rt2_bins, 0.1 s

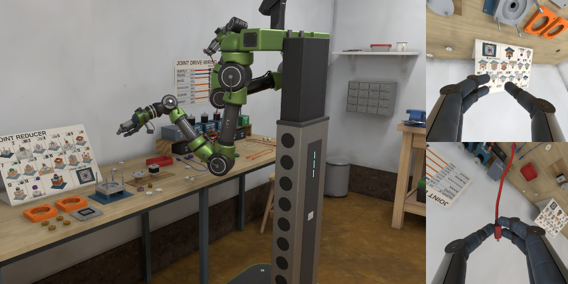R 472 -38 1438, 75 14 -65, -53 71 -46, 6, tips 0 -11 144, 12 10 146, -12 13 147. L 493 494 1091, 69 40 -60, -33 91 23, 25, tips 0 21 146, 12 -20 146, -12 -20 146. Base. Camera -892 1448 1443, 65 -72 -24, -75 -67 0

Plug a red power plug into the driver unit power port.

0 131 116 128 128 128 122 255 128 128 128 128 128 128 128 128 128 128 128 128 128 128 128 205 128 128 128 128 128 128 128 128 128 128 128 128
